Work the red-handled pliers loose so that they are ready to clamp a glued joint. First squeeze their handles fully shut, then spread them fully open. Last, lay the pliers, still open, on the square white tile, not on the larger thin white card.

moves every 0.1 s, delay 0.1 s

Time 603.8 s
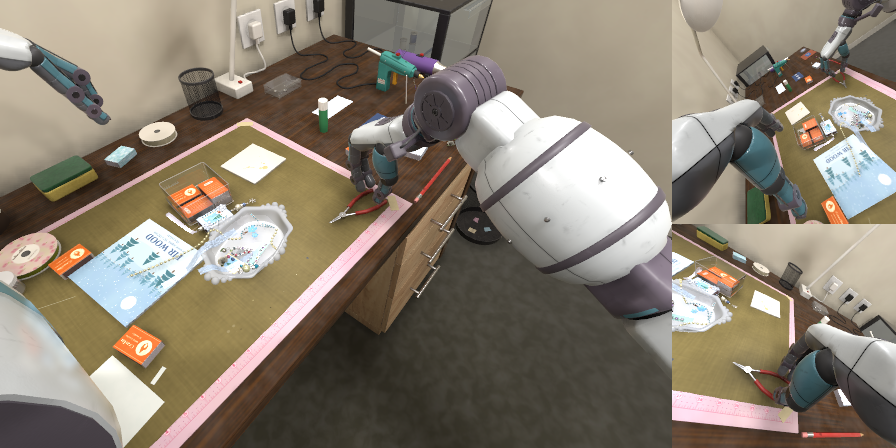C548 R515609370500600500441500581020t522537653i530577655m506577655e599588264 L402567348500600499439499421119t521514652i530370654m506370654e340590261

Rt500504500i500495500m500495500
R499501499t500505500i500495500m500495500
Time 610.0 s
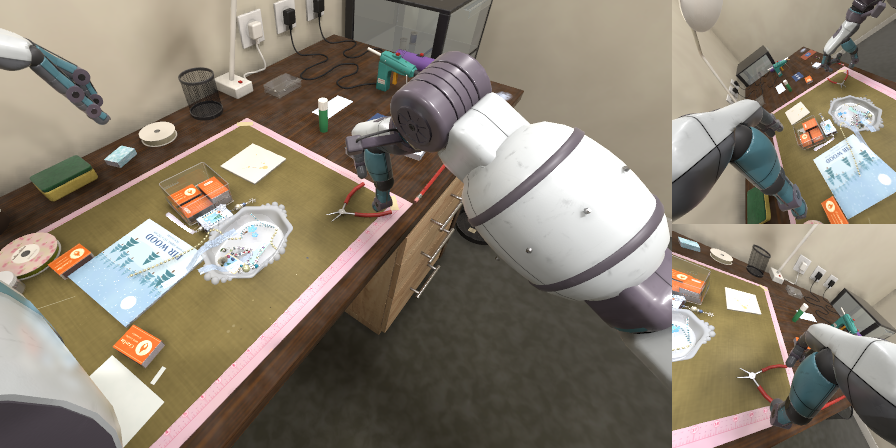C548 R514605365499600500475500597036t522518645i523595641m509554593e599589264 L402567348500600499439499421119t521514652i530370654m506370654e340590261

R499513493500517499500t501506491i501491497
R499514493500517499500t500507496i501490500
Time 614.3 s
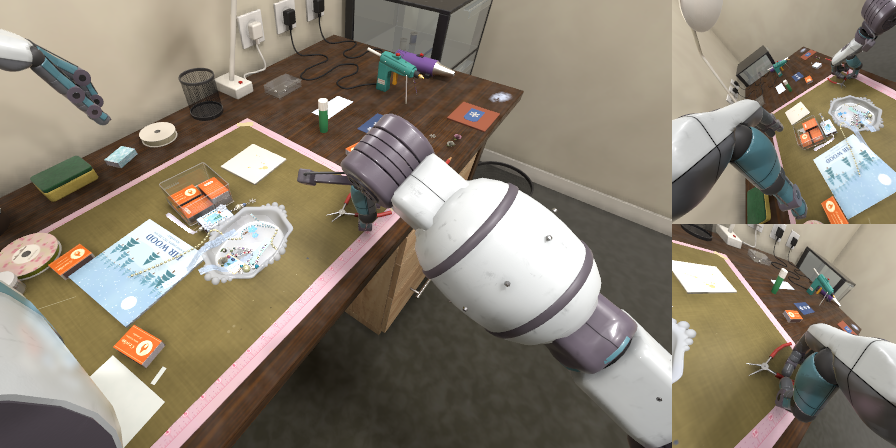C548 R513619361500600500516500599000t524546633i527567636m509555584e592600261 L402567348500600499439499421119t521514652i530370654m506370654e340590261

Rt501508496i502492495m500500497
R500497500
R500491500
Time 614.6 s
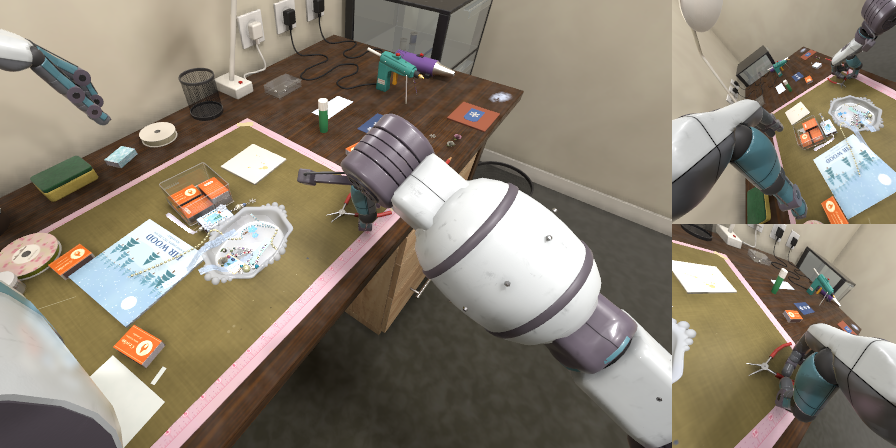C548 R513619361500600500516500599000t524546633i527567636m509555582e592600261 L402567348500600499439499421119t521514652i530370654m506370654e340590261

R500482500t501509496m500501498
R500473500
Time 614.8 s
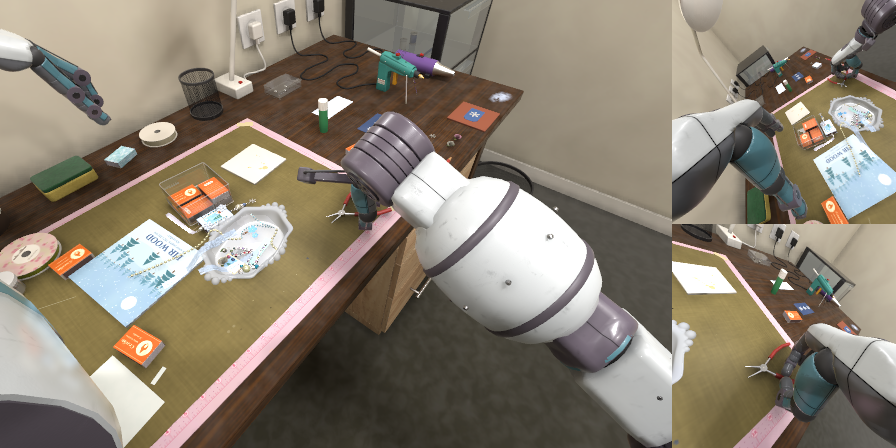C548 R513618361500600500516500599000t524546633i528567636m509555580e592600262 L402567348500600499439499421119t521514652i530370654m506370654e340590261

R498465502500499500500e500482513
R494460504500498500500e498477518
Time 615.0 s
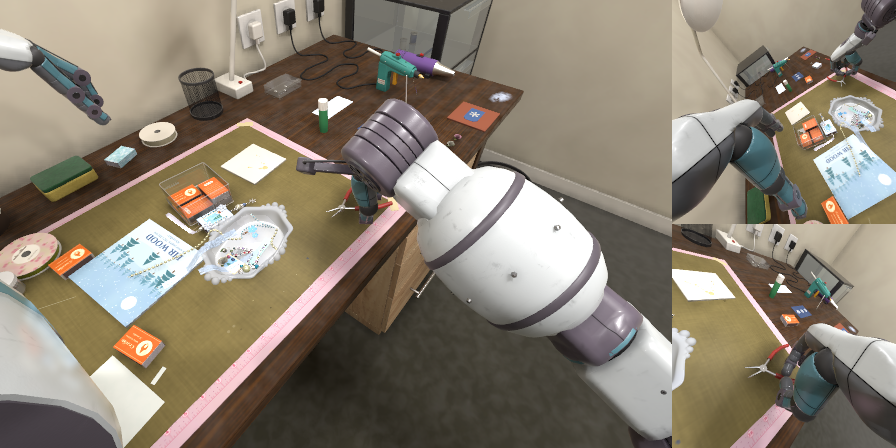C548 R513613361500600500516500599000t524547633i528568636m509556579e592598263 L402567348500600499439499421119t521514652i530370654m506370654e340590261

R486460509500496500500
R475468514500494500500
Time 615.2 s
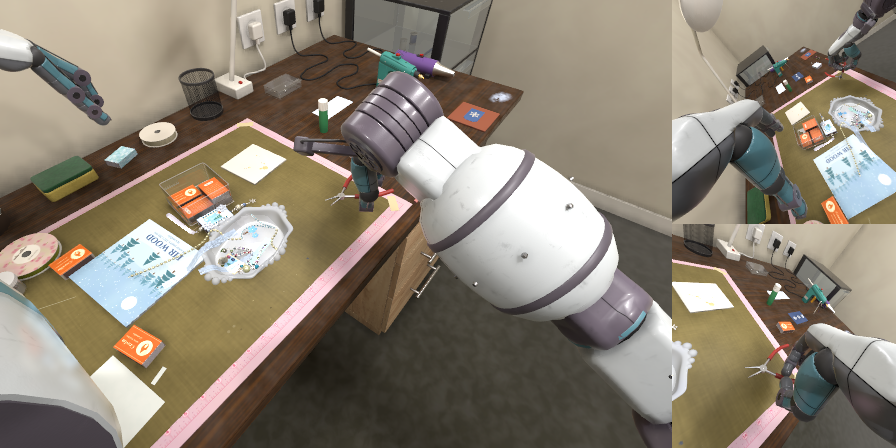C548 R512605361500600501515499599000t524547633i528568636m509556579e592594266 L402568348500600499439499421119t521514652i530370654m506370654e340590261

R466478520500492500500e482473528
R461489523500492499500e488459529
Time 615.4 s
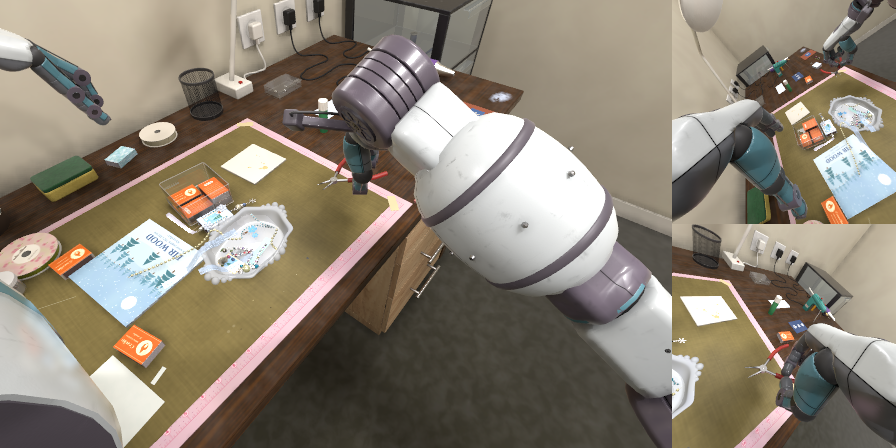C548 R508598364500600500511500599000t524547633i528568636m509556579e589589271 L402567348500600499439499421119t521514652i530370654m506370654e340590261

R460496524500492500500e494446529
R459499524500492500500e492442527
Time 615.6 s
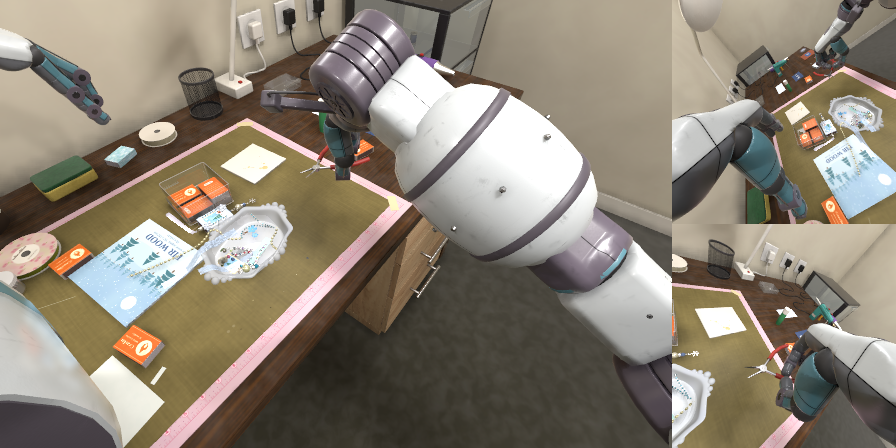C548 R500595368500600500505500600000t524547633i528568636m509556579e586582277 L402567348500600499439499421119t521514652i530370654m506370654e340590261

R460500525500492501500e489441525
R459500525501492501500e483441524
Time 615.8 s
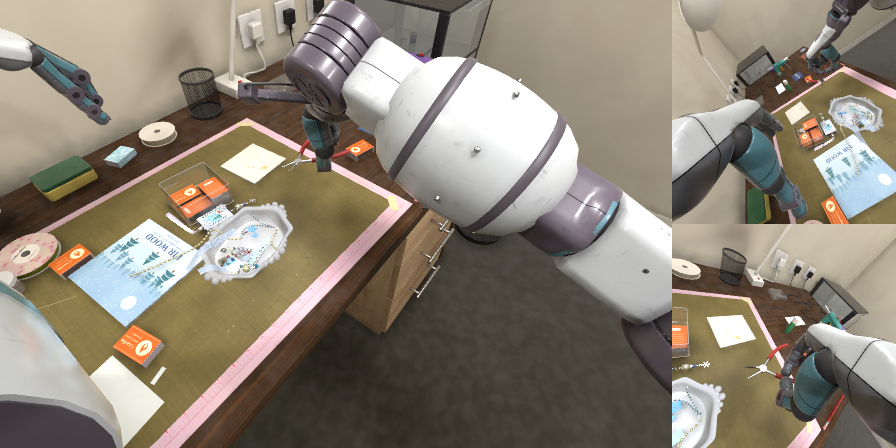C548 R492595373501600500499500600000t524547633i528568636m509556579e584570283 L402567348500600499439499421119t521514652i530370654m506370654e340590261

R459501524501492501500e478443522
R459500524501492501500e472454519
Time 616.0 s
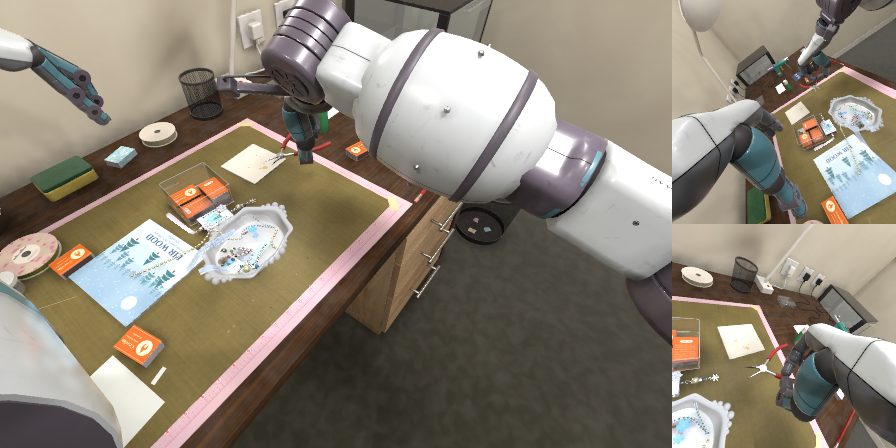C548 R484595378501600499494501600000t524547633i528568636m509556579e580558288 L402568348500600499439499421119t521514652i530370654m506370654e340590261

R460500525500492502500e466475517
R460503525500492502500e463494514
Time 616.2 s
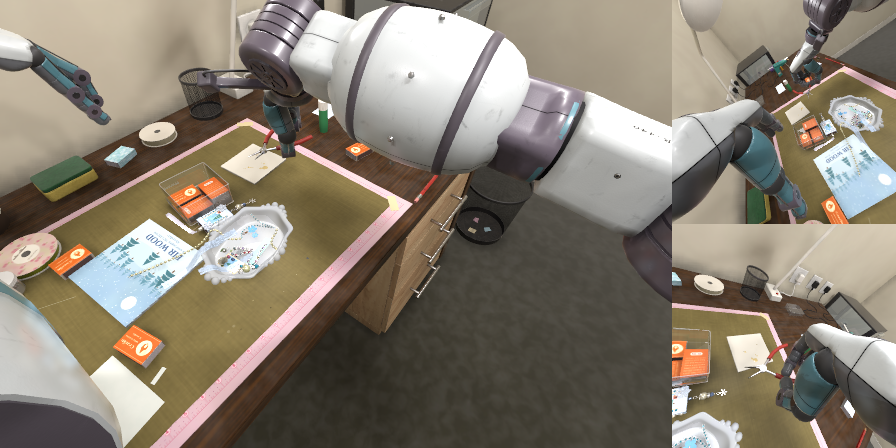C548 R475595383502600500488501599000t524547633i528568636m509556579e574547292 L402567348500600499439499421119t521514652i530370654m506370654e340590261

R462507524501492501500e462503512
R465510522501492501500e465506509
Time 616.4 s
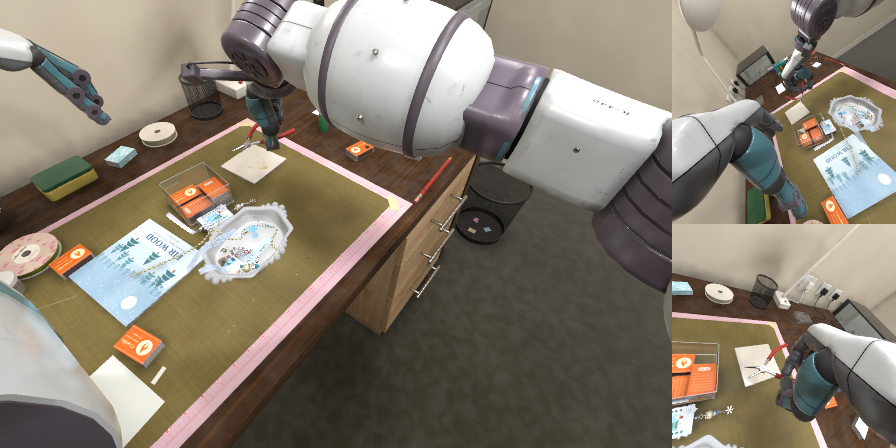C548 R467595388501600499483501598000t524547633i528568636m509556579e566545296 L402567348500600499439499421119t521514652i530370654m506370654e340590262

R471514519501493501500
R478517515501495501500t501507497i501491495
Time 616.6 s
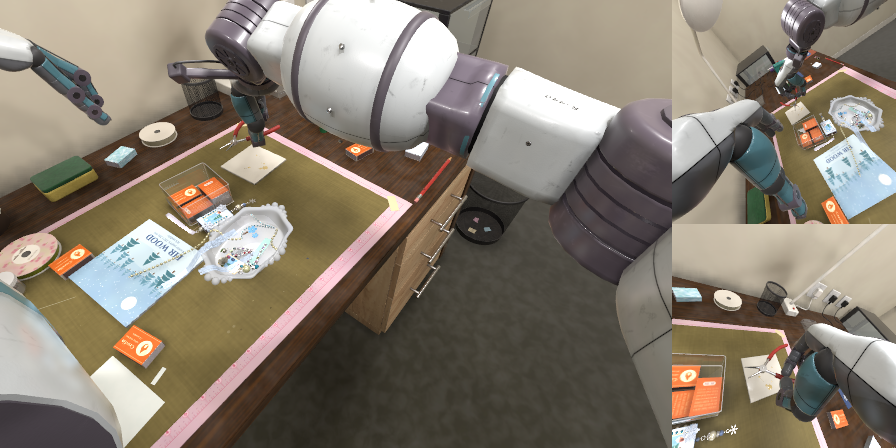C548 R460597392501600499477501597000t524547633i528568636m509556579e558546298 L402568348500600499439499421119t521514652i530370654m506370654e340590261

R484517511501496500500
R489515508e488504501
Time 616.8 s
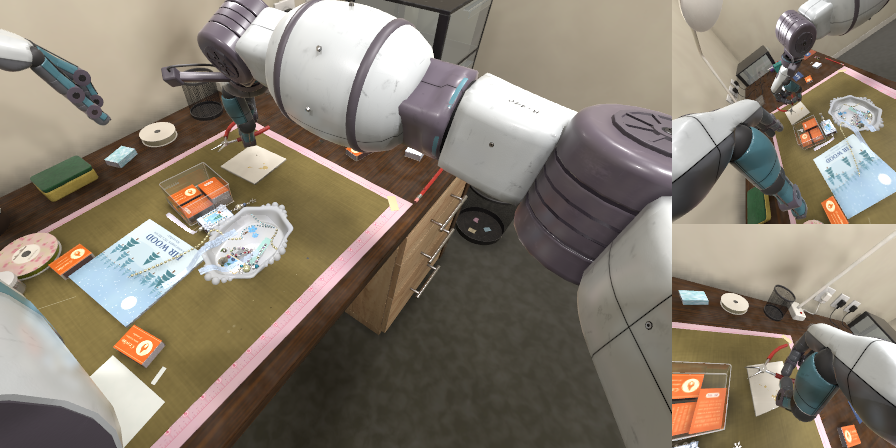C548 R455600395501600499473501596000t524547633i528568636m509556579e553548299 L402567348500600499439499421119t521514652i530370654m506370654e340590261

R494511505e493500501
Re499499500
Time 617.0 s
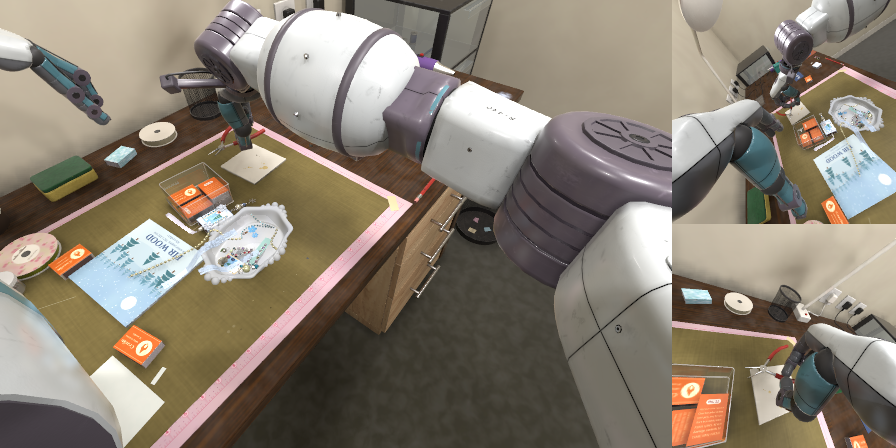C548 R452604397501600499471501596000t524547633i527568636m509556579e549549299 L401567348500600499439499421119t521514652i530370654m506370654e340590261

hold
R500500500501500501500
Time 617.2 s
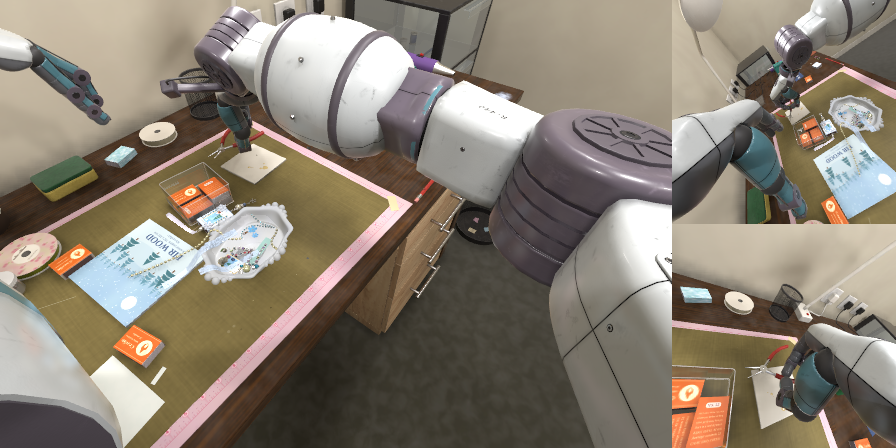C548 R452605398501600499471501596000t524547633i527568636m509556579e549549300 L402567348500600499439499421119t521514652i530370654m506370654e340590261

R500500500
hold
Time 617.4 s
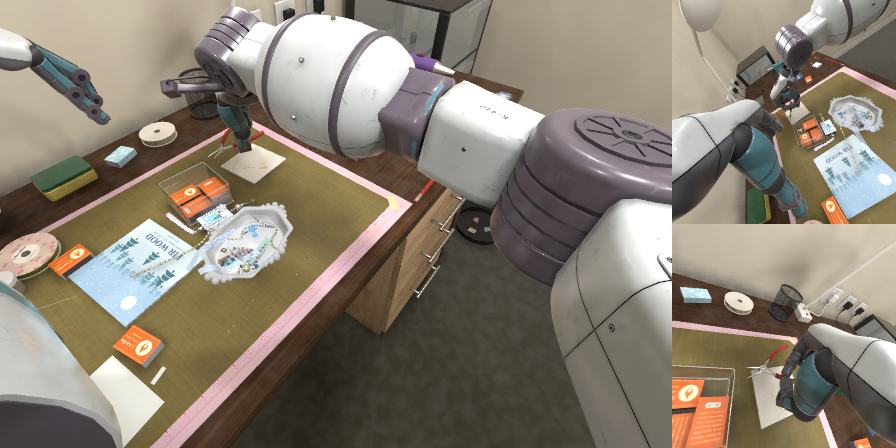C548 R452605398500600500471500596000t524547633i527568636m509556579e549549299 L402567348500600499439499421119t521514652i530370654m506370654e340590261

R500500500
R501504498
